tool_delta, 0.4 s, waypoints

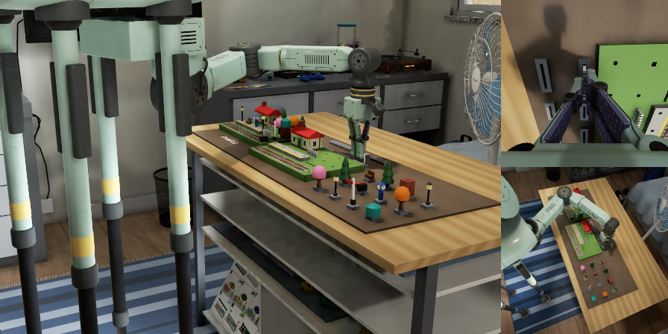R 297 429 1575, 0 100 0, -90 0 -44, 3. Base. Camera 478, 0 29 96, 100 0 0

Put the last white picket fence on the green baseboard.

R490575468500500499497 B500500500
